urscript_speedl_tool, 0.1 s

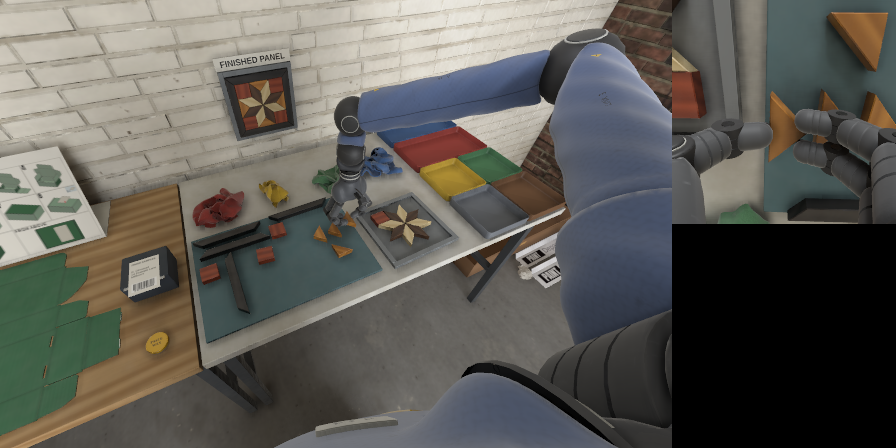R 38 687 638, 0 100 0, -91 0 -42, 18, tips 0 -21 159, 15 18 161, -15 19 161. Camera 1539, 0 74 67, 100 0 0

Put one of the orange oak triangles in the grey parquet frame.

speedl(in_tool([0.000, 0.000, 0.000, 0.00, 0.00, 0.00]), a=5)
rq_move(250)
set_thumb([0.000, 0.000, 0.000])
set_index([0.000, 0.000, 0.000])
set_middle([0.000, -0.011, -0.009])
